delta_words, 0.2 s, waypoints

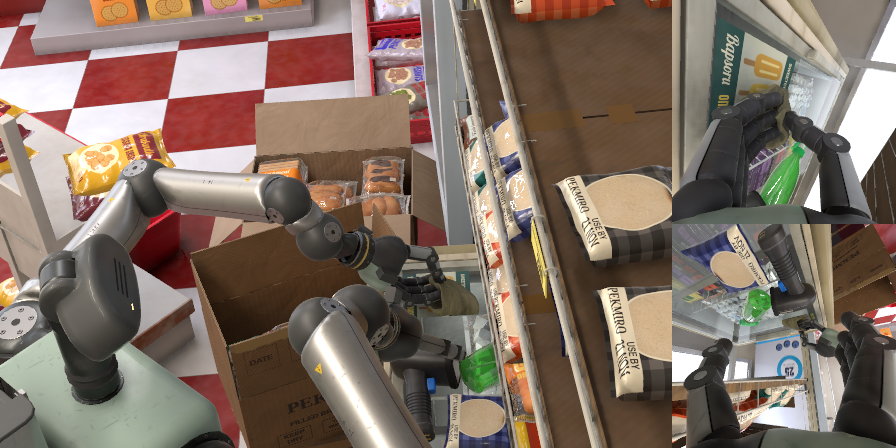R -20 1102 1127, 23 79 57, -93 0 37, 122, tips 0 -71 145, 23 69 147, 0 69 147, -23 69 147. L 29 1240 1414, 75 64 19, 62 -77 17, 3, tips 0 8 144, 23 -11 147, 0 -13 148, -23 -10 147. Camera 2109, -7 61 79, 99 11 0

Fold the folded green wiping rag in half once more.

R right 0 close 1t500500500i500500500m500500500r500500500 L left 1 tipnear 1 tipleft 3 close 3t500494497i500499500m500505498r500499500
